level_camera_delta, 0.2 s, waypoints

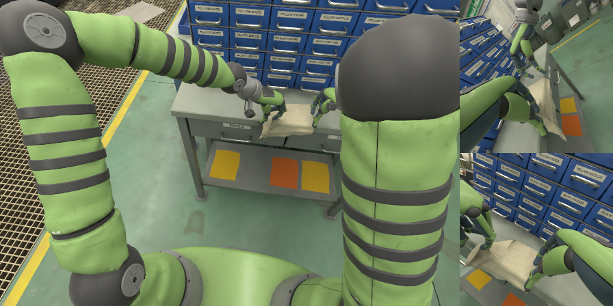R 287 568 540, -18 97 17, -2 -18 98, 18, tips 16 16 147, 15 66 144, 6 33 78. L 131 579 543, 8 98 19, -96 13 -24, 19, tips 16 -17 147, 15 -66 144, 6 -36 76. Camera 1475, 0 82 57, 100 0 0

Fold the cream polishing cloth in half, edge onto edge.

R501486485501500499501t498500500i500500500m500501501 L489492495493485487499t499500500i500500499m500500502
